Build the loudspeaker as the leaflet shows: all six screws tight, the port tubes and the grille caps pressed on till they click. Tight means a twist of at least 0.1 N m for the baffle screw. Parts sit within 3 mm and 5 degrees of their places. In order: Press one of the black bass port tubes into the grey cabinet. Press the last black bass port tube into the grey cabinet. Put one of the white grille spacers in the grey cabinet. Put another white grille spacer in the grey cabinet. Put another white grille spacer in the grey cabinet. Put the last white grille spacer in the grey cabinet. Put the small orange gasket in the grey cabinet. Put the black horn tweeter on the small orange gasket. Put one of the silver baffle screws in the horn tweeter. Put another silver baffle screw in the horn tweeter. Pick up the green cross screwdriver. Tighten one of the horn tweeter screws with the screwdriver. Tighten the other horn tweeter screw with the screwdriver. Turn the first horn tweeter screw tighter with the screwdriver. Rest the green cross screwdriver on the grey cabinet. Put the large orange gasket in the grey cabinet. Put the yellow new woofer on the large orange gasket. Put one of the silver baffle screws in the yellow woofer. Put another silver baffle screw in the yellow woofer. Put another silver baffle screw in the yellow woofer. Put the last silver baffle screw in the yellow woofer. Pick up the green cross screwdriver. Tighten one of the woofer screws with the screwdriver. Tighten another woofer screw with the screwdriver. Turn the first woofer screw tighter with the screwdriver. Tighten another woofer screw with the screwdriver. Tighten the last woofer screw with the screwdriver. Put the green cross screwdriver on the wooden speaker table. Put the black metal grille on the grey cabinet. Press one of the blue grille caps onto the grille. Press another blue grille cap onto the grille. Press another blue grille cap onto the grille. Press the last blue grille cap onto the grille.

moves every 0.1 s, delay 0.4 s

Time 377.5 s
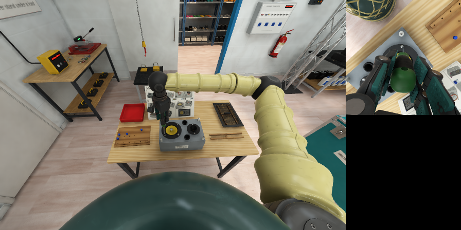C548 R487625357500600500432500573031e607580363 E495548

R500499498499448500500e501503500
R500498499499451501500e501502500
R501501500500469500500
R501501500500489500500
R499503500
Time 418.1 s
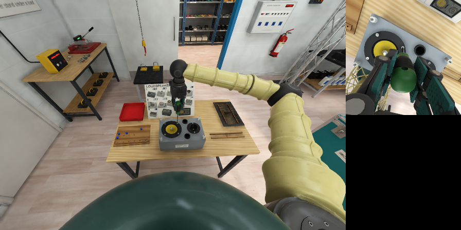C548 R509623381501600500599499517030e625582353 E495548

R499502499501551500500e502502499
R499502500500551501500e502501499
R499502499501551501500e502502499
R500502499501542501500
R500502500501522501500
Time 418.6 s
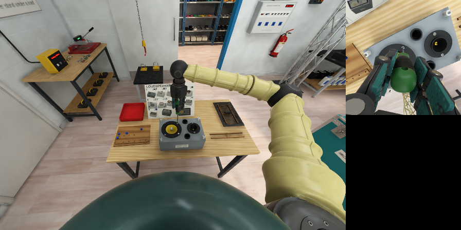C548 R510624381501600500571499429030e625584353 E495548

R499502500500506500500
hold
R500502500e500505500
hold
hold
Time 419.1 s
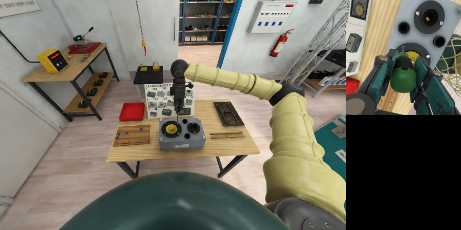C548 R510622381500600500511500401030e626581353 E495548

R500499501500481500500e500499500
R500496501500462500500e500498500
R499496501500452500500e499499500
R499497501501449500500e499500501
R499499500500448500500e499500501
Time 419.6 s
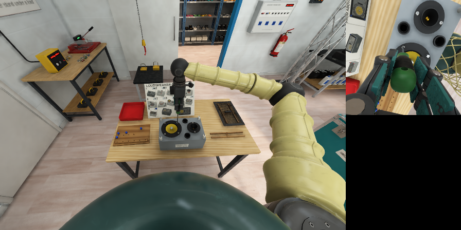C548 R510621381500600500514500401030e626581353 E495548

R499501500499448500500e500502501
R499498502500448500500e499499500
R498500500500448500500e499501501
R498498500500447500500e499499500
R499501499499447500500e499503500
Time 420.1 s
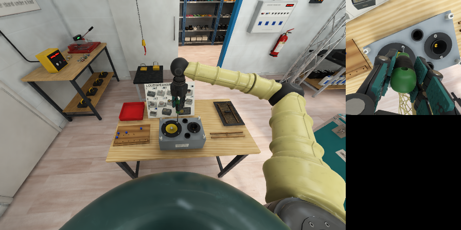C548 R510620381500600500582500442030e626581353 E495548

R499500500499448500500e500500500
R499502499500448500500e499502500
R498499499500447501500e499501501
R498498500500447501500e500499501
R499501499500448500500e498502501
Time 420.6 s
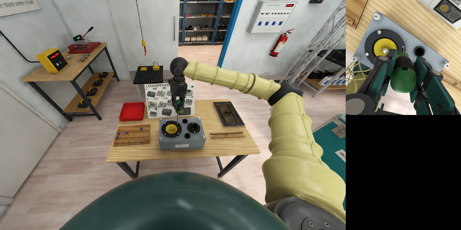C548 R509621381500600499590500544030e625582353 E495548

R499498500500448500500e499500500
R499499499500447500500e500499500
R499502498500447500500e500501500
R500500498500448500500e500502500
R500498500500448501500e501499500
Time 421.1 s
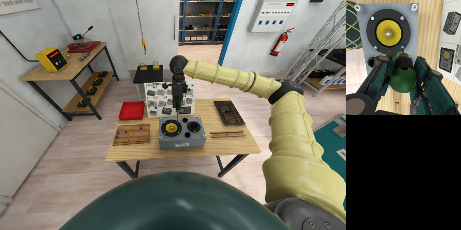C548 R509618381500600500523500597030e625580354 E495548

R500500499499448500500e500501500
R500498499500448500500e500500500
R500499499500447500500e501499499
R500502498500447500500e501503499
R500499500500451501500
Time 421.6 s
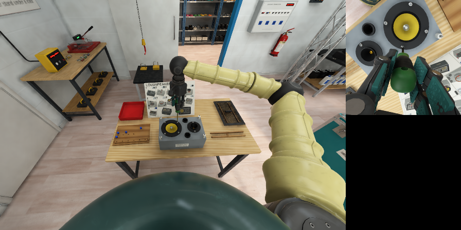C548 R509618381500600500426500567030e625579354 E495548

R500502499500469500500
R500501500500489500500
R500503500
R500503500500504500500
R499503500500522500500
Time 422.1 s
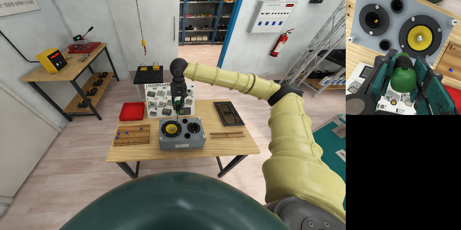C548 R509620380500600500402500481030e625582353 E495548

R498501501501541500500e501485500
R498502501501550500500e502487499
R499502501501552500500e501496499
R499502501501553500500e501500499
R499502501501553500500
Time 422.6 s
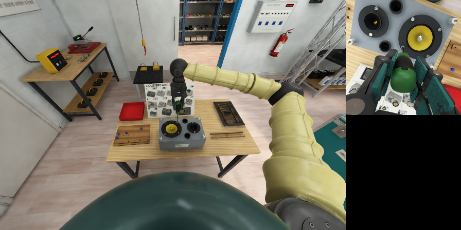C548 R509621380500600499400500499030e625580353 E495548

R499502501501553500500e501500500
R499501501501552501500e501503500
R500501501501552501500e502502499
R500501501501553501500e502499499
R500501501501553500500e501498499
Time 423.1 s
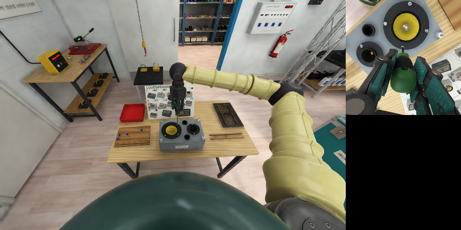C548 R509626381501600500434501576030e625580353 E495548

R500501500501552500500e501499499
R501501501500552500500e502499499
R500501501500552500500e501499500
R500501500500552500500e500500500
R500501499500550500500
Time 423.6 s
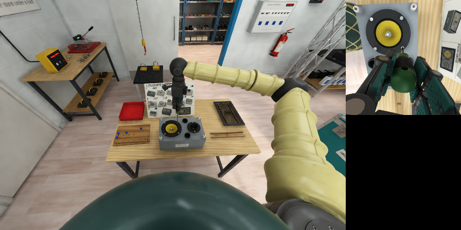C548 R509620381500600500526500597030e625575353 E495548

R500501499500533500500e502500499
R499501500
R499501500500502500500
hold
hold
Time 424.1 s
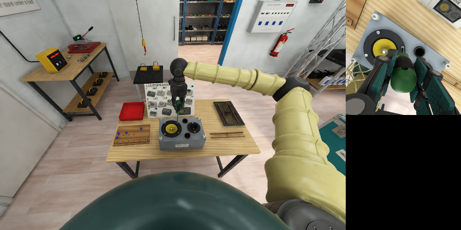C548 R510621381500600500596500528030e626574353 E495548

R500501500500521501500e502501499
R501502500500542501500e502500498
R500502500500550501500e501500499
R499502499500548500500
R498502500500530500500e500500500
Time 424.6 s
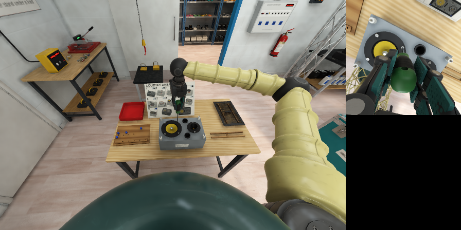C548 R510621381501600500598499520030e626574353 E495548

R498502500500511501500
hold
hold
R499501499501521501500e501500499
R499501499501542500500e502500499
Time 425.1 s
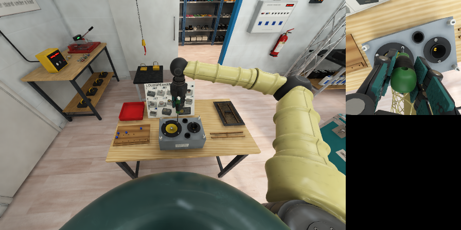C548 R510619381501600499587499450030e626572353 E495548

R499502499501550501500
R499502500501548501500e501499499
R500502500501531501500
hold
hold
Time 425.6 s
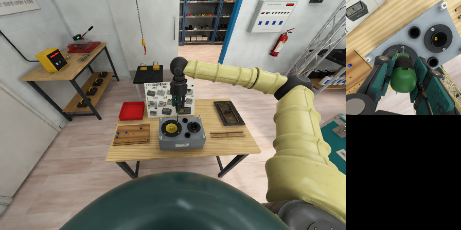C548 R510620381501600500560499420030e626572353 E495548

hold
R499499501501481500500e500500500
R499496501500463500500e501501500
R499496501500455501500e500502500
R500497500501455501500e499503500
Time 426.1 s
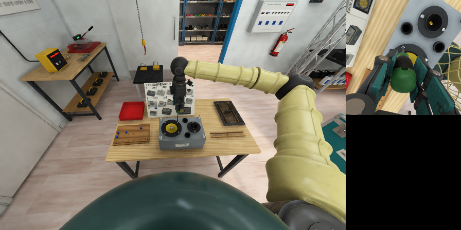C548 R510619381500600499527499404030e627571353 E495548

R500500500500455500500
R499500500500455500500e498502501
R498500501500455500500
R499500500500455500500e498503501
R498499500500454500500
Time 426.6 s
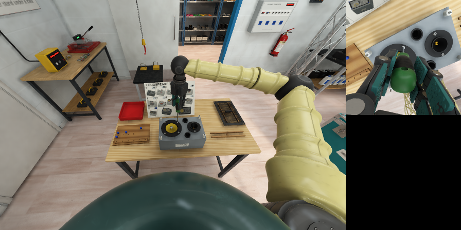C548 R510618381500600500582500443030e627572352 E495548

R499500500500457500500e498503501
R499500500500474500500
R499501500500491500500
R499502500
R499504499500503500500
